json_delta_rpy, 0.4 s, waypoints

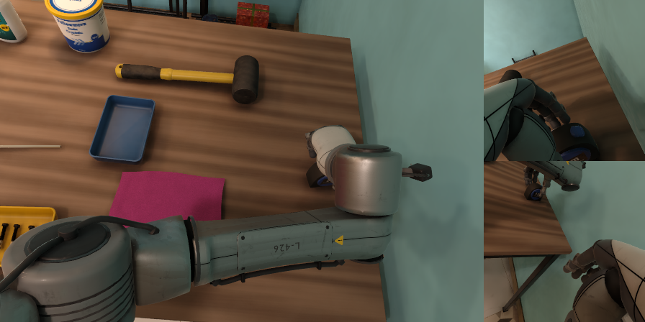R 411 25 942, 0 0 -100, 100 0 0, 104, tips 9 -10 133, 25 112 135, 7 113 135, -11 113 131. L 829 253 851, 18 -11 -98, -50 -87 0, 57, tips 13 -14 134, 25 -87 135, 6 -88 135, -11 -88 131. Camera 459 176 1414, 38 30 -87, 75 -66 9

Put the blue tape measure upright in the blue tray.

{"right": {"position": {"x": -0.1, "y": 0.0, "z": 0.0}, "rotation": {"roll": 0.0, "pitch": -0.1, "yaw": 0.0}}, "left": {"position": {"x": 0.0, "y": -0.1, "z": -0.1}, "grip": 0.42, "thumb": {"thumb_x": 1.4, "thumb_y": -6.2, "thumb_z": 0.0}, "index": {"index_x": 0.0, "index_y": 8.3, "index_z": 0.0}, "middle": {"middle_x": 0.0, "middle_y": 8.3, "middle_z": 0.0}, "ring": {"ring_x": 0.0, "ring_y": 8.1, "ring_z": 0.0}}}
